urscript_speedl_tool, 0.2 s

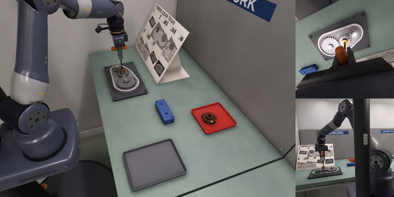R -148 521 853, 0 100 0, -25 0 97, 17. Base. Camera 664, -1 69 72, 100 2 0

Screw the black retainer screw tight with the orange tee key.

speedl(in_tool([0.000, 0.000, 0.000, 0.00, 0.00, -0.06]), a=5)
rq_move(254)
set_base([0.000, 0.000, 0.00])
